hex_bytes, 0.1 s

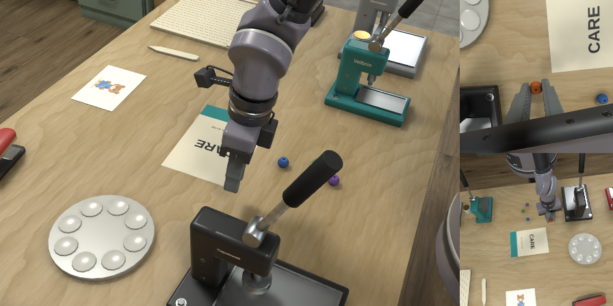R 31 590 568, -10 99 3, 28 0 96, 20. Camera 655, 3 68 73, 100 -4 0

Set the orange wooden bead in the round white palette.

90375181780A7FD7B9FFC
